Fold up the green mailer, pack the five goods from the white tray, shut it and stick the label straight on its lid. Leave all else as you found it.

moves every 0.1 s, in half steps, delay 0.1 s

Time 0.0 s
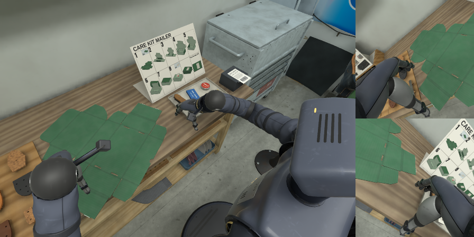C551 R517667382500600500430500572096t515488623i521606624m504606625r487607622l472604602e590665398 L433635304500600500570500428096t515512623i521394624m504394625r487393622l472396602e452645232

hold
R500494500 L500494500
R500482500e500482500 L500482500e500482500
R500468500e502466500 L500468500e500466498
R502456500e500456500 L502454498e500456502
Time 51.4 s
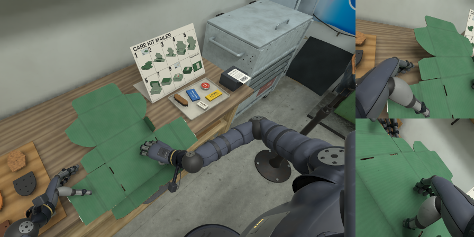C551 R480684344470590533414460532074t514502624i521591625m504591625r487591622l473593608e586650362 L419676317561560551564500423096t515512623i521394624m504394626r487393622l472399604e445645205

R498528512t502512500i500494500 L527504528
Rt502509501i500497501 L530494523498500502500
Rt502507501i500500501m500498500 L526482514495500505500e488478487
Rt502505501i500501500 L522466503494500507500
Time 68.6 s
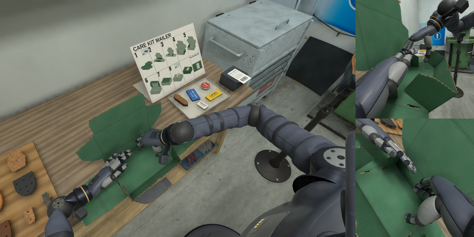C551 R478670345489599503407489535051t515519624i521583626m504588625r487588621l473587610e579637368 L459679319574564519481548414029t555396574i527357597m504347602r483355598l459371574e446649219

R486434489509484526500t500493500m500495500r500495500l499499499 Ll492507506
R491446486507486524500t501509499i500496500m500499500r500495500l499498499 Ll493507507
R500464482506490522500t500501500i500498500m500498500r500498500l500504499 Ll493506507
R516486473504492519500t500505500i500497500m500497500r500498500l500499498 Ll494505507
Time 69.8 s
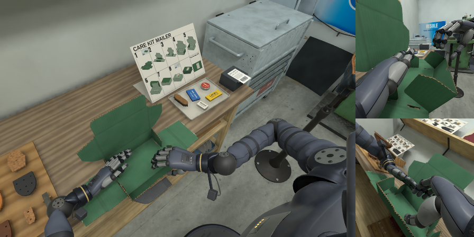C551 R493664321440580511422439514052t515513624i521580626m504581625r488581622l473583609e605652361 L459679319574564520481548415029t555396574i527357597m504347602r483355598l459376583e446649219

R484562509501508513500e518540461 Ll495506506
R481540514500506508500 Ll495507507
R475506521501504504500
R471482529 Ll494506506
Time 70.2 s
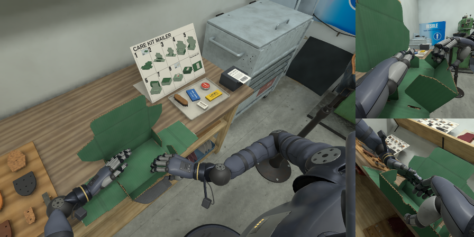C551 R490673323435574515428433517052t515513624i521580626m504581625r488581622l473583609e609660353 L459679319574565520481548415029t555396574i527357597m504347602r483355598l461377585e446649219

R468474534
R468478534
R469484532 Ll493505504
R476492528t499502500 L498538500485500485500l493506505
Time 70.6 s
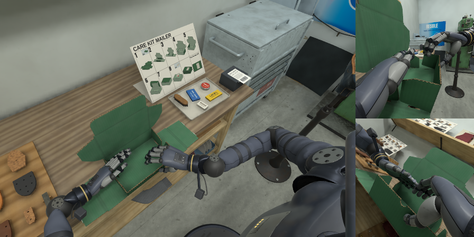C551 R485668329434574515428433517054t516511624i521580626m504581625r488581622l473583609e605658356 L459678319574565520481549415029t555396574i527357597m504347602r483355598l461377586e446649219

R484498517t499503500 L496542501490500490500l493505504
R492502509 L493546503495502497500
Rt499504500 L491552502499502504500
L489554504502502509500l493504503e506508511
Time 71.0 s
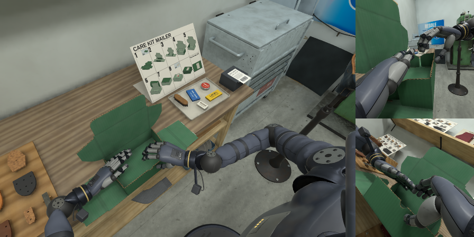C551 R483667331434574515428433517054t515512624i521580626m504581625r488581622l473583609e603656357 L458680319569569523476552418029t555396574i527357597m504347602r483355598l461378586e446649219

Rt499504500 L487554505504502511500l493504503
L487554505506502511500
Rt499503500 L487554505506502511500
L487552505504502509500
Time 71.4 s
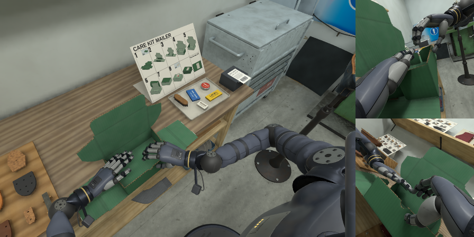C551 R483667331434574516428433517052t515514624i521580626m504581625r488581622l473583609e603656357 L456685321555577533464557426029t555396574i527357597m504347602r483355598l459377585e447650218

L489548504499500504500
R498506500 L491544502494500499500t501500500
R511512488t501500500 L494540501491500492500
R526518483500502500500t501496500i500502500m500502500r500503500l500502500e525508489 Lt500500501
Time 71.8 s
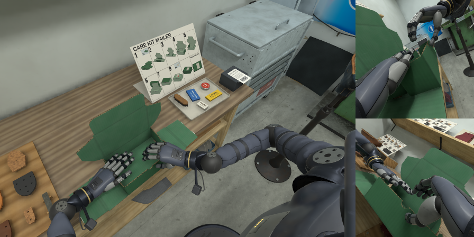C551 R483667330434574516428433517050t514516624i521580626m504581625r488581622l473583609e603656357 L454687322547580538457558431029t556396574i527357597m504347602r483355598l457377585e448651218

R541518488502506502500t501495500 Lt499500501
R555516501503510507500t500492500i500506500m500506500r500506500l500506500 L498540502l498504504
R572516515502516511500t500493500i500506500m500506500r500506500l500503500
R584514526503520513500t500494500i500506500m500506500r500505500l500502500e599494466 Ll499504504
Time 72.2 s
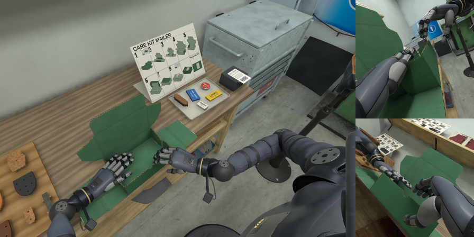C551 R495670328432571521432429520061t515509625i521585626m504585625r487586622l472588609e613659353 L454687322547579539458559431029t557396573i527357597m504347602r483355598l457378585e448652218

R590516529505520513500t500492500i500508500m500508500r500507500l500505498e599482468 Lt499501502l499504504
R583522532505520513500r500506500e590474472 Lt500501502l500504504
R570534535504518511500t500492500i500507500m500507500r500508500l500507498 Lt499501502l500504504
R559546541504516509500t500493500i500506500m500506500r500507500l500505498 Ll500504504
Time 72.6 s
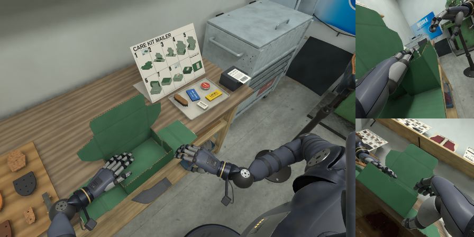C551 R515673335429563533443422527078t515500625i521594626m504594625r487594622l472593607e634655346 L454687322547579538458559431029t557396574i527357597m504347602r483355598l459379586e448652218

R554560546505514507500i500505500m500506500l500504498 Ll500504504
R549570549503514505500t500495499i500505499m500506500r500505500l500506497 Lt499501502
R548572551503514505500
R549572549503516505500t500495499i500504499m500505500r500505500l500505498e511496494
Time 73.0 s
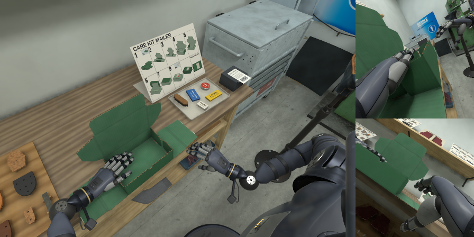C551 R528685344430557543451418530094t515493624i521601625m504601625r487602622l472600604e644650343 L454687322548579538458558430029t555396574i527357597m504347602r483355598l461380587e448651218

R549572549503516505500m500503500 Lt499500501l498503503
R542564544504512503500t500497499i500503499m500503500r500503500l500502499 Ll498502503
R531548535502510502500r500502500
R517532524 Lt500500501l498502503
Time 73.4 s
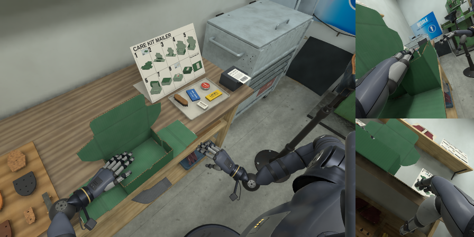C551 R539699354432553551458415532096t515488623i521605624m504606625r487606622l472604603e646650341 L454687322547579538458558430029t555396574i527357597m504347602r483355598l461378586e448652218

R503516513 Ll497502502
R497506505500502498500
Ll497506506
Ll497504504
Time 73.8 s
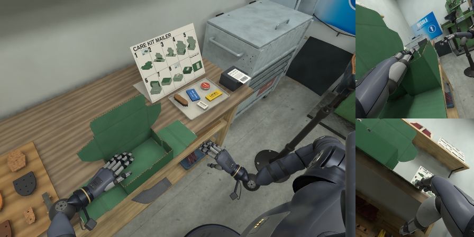C551 R541701356433552553459415532096t515488623i521606624m504606625r487607622l472605602e646651341 L454687322547579539458559431029t556396575i527357597m504347602r483355598l461376584e448652218

Ll497507507
Ll497503503
R491506504
R489506506
R491506506 Ll496503502
Ll496506505
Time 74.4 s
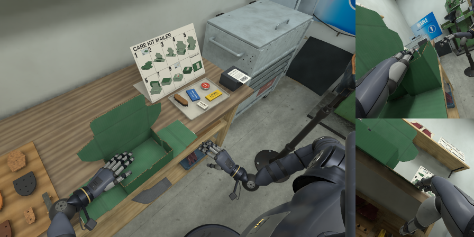C551 R540702356433553553459415532096t515488623i521606624m504606625r487607622l472605602e645652340 L454687322547579539457559431029t556396575i527357597m504347602r483355598l461376585e448652218

Ll496504502
Ll497507505
Lt499500500l497503501
Ll497504502
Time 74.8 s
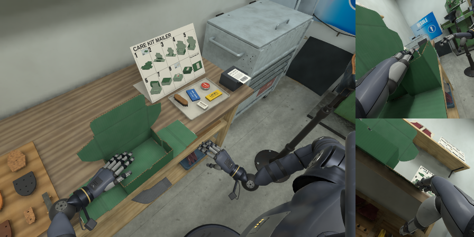C551 R540702356433553553459415532096t515488623i521606624m504606625r487607622l472605602e645652340 L454687322547579539458559431029t555396574i527357597m504347602r483355598l460379587e448652218

Ll498501500
Ll498499499
Lt499501502l498499499
R495502503 Lt501501502l498503504
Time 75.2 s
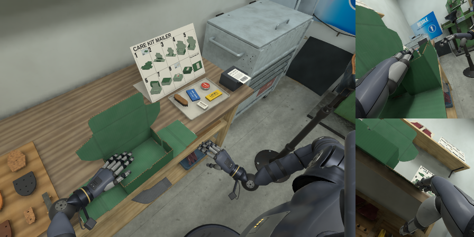C551 R540702356433553553459415532096t515488623i521606624m504606625r487607622l472605602e645652340 L454687322548579538459558430028t554395574i527357597m504347602r483355598l459376582e448651218

Ll499505506
hold
Ll499504505
Lt500501502
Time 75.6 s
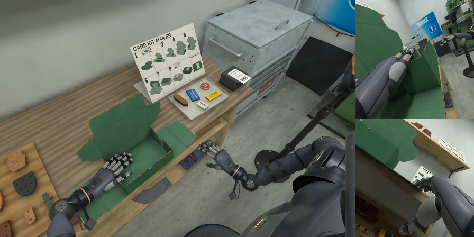C551 R540702356433553553459415532096t515488623i521606624m504606625r487607622l472605602e645652340 L454687322548579538459558430029t556396574i527357597m504347602r483355598l459377584e448651218

Ll499502502
Lt500501502l499503503
Lt500501502
Ll498502503
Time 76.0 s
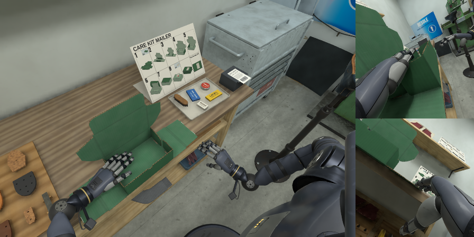C551 R540702356433553553459415532096t515488623i521606624m504606625r487607622l472605602e645652340 L454687322548579538459558430030t557397574i527357597m504347602r483355598l460377584e448652218

hold
hold
Lt499501501l498505505
Lt498500501l498505506
Lt497500501l498505506
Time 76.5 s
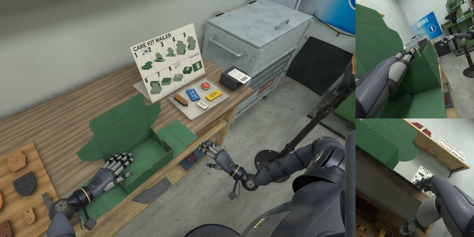C551 R540702356433553553459415532096t515488623i521606624m504606625r487607622l472605602e645652340 L454687322548579538459558430029t557397575i527357597m504347602r483355598l460377584e448651218

Lt498500501l498505506
hold
Lt501501501
hold
Lt502501501
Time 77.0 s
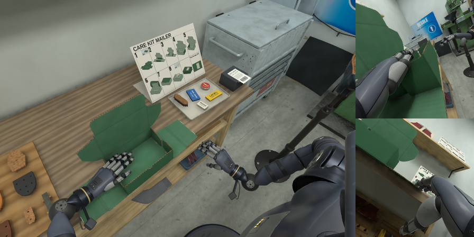C551 R540702356433553553459415532096t515488623i521606624m504606625r487607622l472605602e645652340 L454687322547579538458559431029t554396575i527357597m504347602r483355598l461377585e448652218

hold
Lt502501501l497504504
hold
Lt502501501
hold
hold
Lt501501501
Lt501501501
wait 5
Lt500501501
hold
Lt499501501
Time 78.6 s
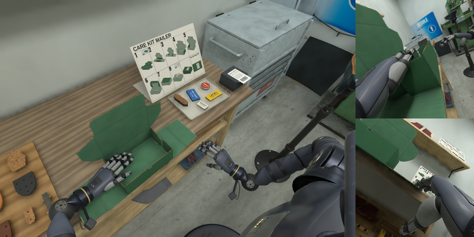C551 R540702356433553553459415532096t515488623i521606624m504606625r487607622l472605602e645652340 L454687322547579538458558431029t556396574i527357597m504347602r483355598l460377585e448652218

hold
hold
R490518516498498500500 Lt504501501l498504503
R481532531
R472530537 Lt503501501
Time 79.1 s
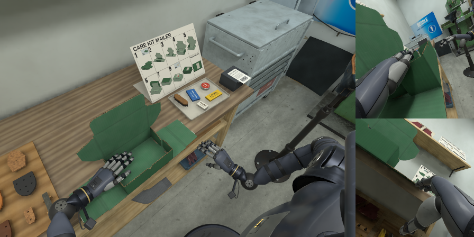C551 R539704358433553552458415533096t515488623i521606624m504606625r487607622l472605602e644652340 L454687322548579538458558430029t555396574i527357597m504347602r483355598l460378586e448651218

R467520540498498498500 Ll497504504
R469508540
R476496538 Lt501501501l498503504
R489484532500500500500 Ll498504504
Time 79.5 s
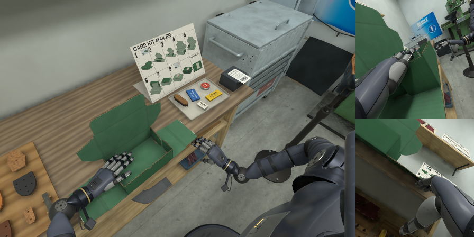C551 R533707366432553551458415532096t515488623i521606624m504606625r487607622l472605602e640655342 L454687322548579538459558430029t557396574i527357597m504347602r483355598l460379586e448651218

R502472527500498500500 Lt500501502l498504504
R502452519498496500500 Ll498504504
R493436513498494502500m500501500 Ll498503504
R483432503496490501500 Lt500501502
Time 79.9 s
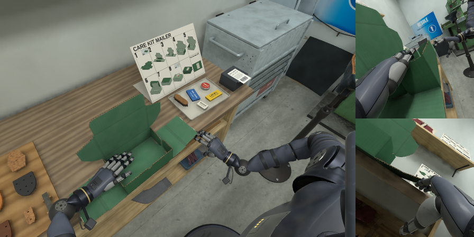C551 R534698370431553549457415532096t515488623i521606624m504606625r488606622l472605602e642650345 L454687322548579538459558430029t557397574i527357597m504347602r483355598l460378586e448652218

R477432495495486503500 Ll499503503
R470436488495486503500 Ll499503503
R465440482495486503500
R460444475493486503500 Lt499501501l499502503
